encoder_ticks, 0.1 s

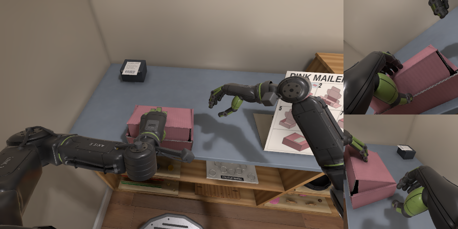R joints 38 37 -27 103 79 -70 -5, 488 -112 154, -9 41 -91, 69 68 24, 29, tips 15 27 123, 21 69 125, 4 74 125, -12 72 122, -28 74 109. L joints 52 34 -85 136 -8 -102 85, 416 75 114, 43 0 -90, -90 -1 -43, 62, tips 15 -10 125, 21 -86 126, 4 -87 125, -12 -85 122, -27 -86 109. Torso joints 351. Base. Head 6 50. Camera 98 7 576, 64 7 -77, 10 -99 0
2477,2468,1746,3220,2950,1249,1991,29,15,27,123,21,69,125,4,74,125,-12,72,122,-28,74,109,2645,2432,1082,3598,1962,887,3010,62,15,-10,125,21,-86,126,4,-87,125,-12,-85,122,-27,-86,109,351,0,0,2048,2115,2617

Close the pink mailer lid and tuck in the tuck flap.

2522,2476,1706,3235,2888,1210,2020,27,15,27,123,21,68,125,4,71,125,-12,71,122,-28,73,109,2648,2426,1139,3599,2090,868,2988,72,15,-4,124,20,-93,125,4,-93,125,-12,-90,122,-27,-89,109,351,0,0,2048,2116,2617
